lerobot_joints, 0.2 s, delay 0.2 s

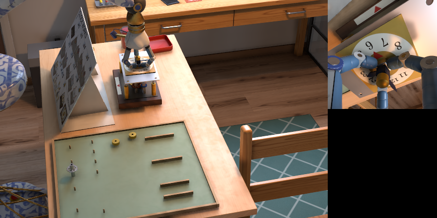R joints 1 51 7 72 -6 57 -22, 635 32 126, 0 0 -100, 87 49 0, 19, tips 0 -18 132, 14 8 132, -16 9 132. Torso joints 582. Base. Camera 428 -1663 1183, 14 79 -59, 98 -19 -2
{"j1.pos": 1.2, "j2.pos": 51.3, "j3.pos": 7.3, "j4.pos": 72.3, "j5.pos": -6.5, "j6.pos": 56.6, "j7.pos": -22.3, "grip.pos": 13, "thumb_x.pos": 0.0, "thumb_y.pos": -17.8, "thumb_z.pos": 132.0, "index_x.pos": 14.1, "index_y.pos": 8.1, "index_z.pos": 131.6, "middle_x.pos": -16.2, "middle_y.pos": 9.4, "middle_z.pos": 132.2, "t1.pos": 581.8, "forward.pos": 0.0, "left.pos": 0.0, "turn_left.pos": 0.0}

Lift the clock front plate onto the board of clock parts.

{"j1.pos": 9.9, "j2.pos": 52.1, "j3.pos": 7.3, "j4.pos": 70.1, "j5.pos": -6.5, "j6.pos": 58.1, "j7.pos": -31.7, "grip.pos": 3, "thumb_x.pos": 0.0, "thumb_y.pos": -8.9, "thumb_z.pos": 126.3, "index_x.pos": 1.1, "index_y.pos": 2.1, "index_z.pos": 123.6, "middle_x.pos": -2.2, "middle_y.pos": 0.4, "middle_z.pos": 122.2, "t1.pos": 582.0, "forward.pos": 0.0, "left.pos": 0.0, "turn_left.pos": 0.0}
